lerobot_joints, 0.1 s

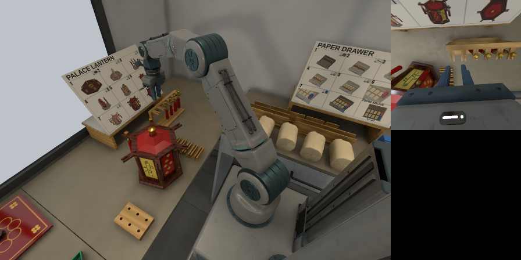R joints 22 40 0 70 1 70 -25, 629 -230 1022, 0 1 -100, 4 -100 -1, 25. Torso joints 514. Base. Camera 101 339 1525, 34 -63 -70, -87 -49 1
{"j1.pos": 22.1, "j2.pos": 40.1, "j3.pos": -0.1, "j4.pos": 70.0, "j5.pos": 0.7, "j6.pos": 70.2, "j7.pos": -24.8, "grip.pos": 23, "t1.pos": 513.5, "forward.pos": 0.0, "left.pos": 0.0, "turn_left.pos": 0.0}

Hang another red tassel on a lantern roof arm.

{"j1.pos": 25.5, "j2.pos": 44.5, "j3.pos": -0.9, "j4.pos": 64.9, "j5.pos": 0.9, "j6.pos": 70.5, "j7.pos": -26.8, "grip.pos": 23, "t1.pos": 513.5, "forward.pos": 0.1, "left.pos": 0.0, "turn_left.pos": 0.0}
